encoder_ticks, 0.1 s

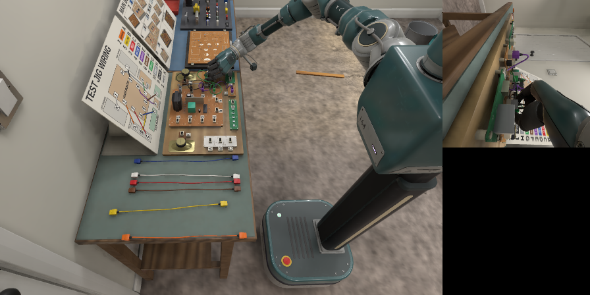R joints 44 83 -91 67 26 58 -9, 480 -495 820, 84 4 -55, 14 95 27, 0, tips 9 38 122, 19 60 126, 6 45 63, -10 43 56, -22 42 51. Torso joints 679. Base. Camera 455 369 1550, -3 -57 -82, -100 3 1
2547,2988,1012,2815,2340,2710,1945,0,9,38,122,19,60,126,6,45,63,-10,43,56,-22,42,51,679,0,0,2048

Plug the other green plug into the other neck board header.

2550,2986,1011,2810,2326,2707,1950,0,17,50,119,20,41,119,7,45,63,-10,43,55,-21,41,51,678,0,0,2048
